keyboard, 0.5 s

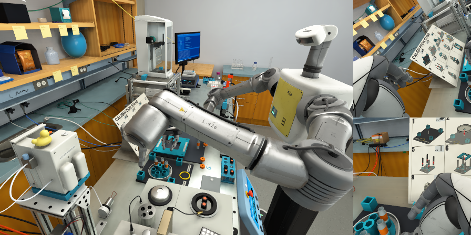R -31 631 849, -20 76 -62, -96 -2 29, 12, tips 15 30 134, 17 71 136, 7 47 79, -11 44 71. L -117 380 503, -12 96 24, 44 26 -86, 104, tips 9 10 133, 25 -112 135, 6 -113 135, -11 -113 131. Base. Camera 731, 1 46 89, 100 -3 0

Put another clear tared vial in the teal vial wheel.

R> d51 f5 w107 i12 q9 middle 0 0 1
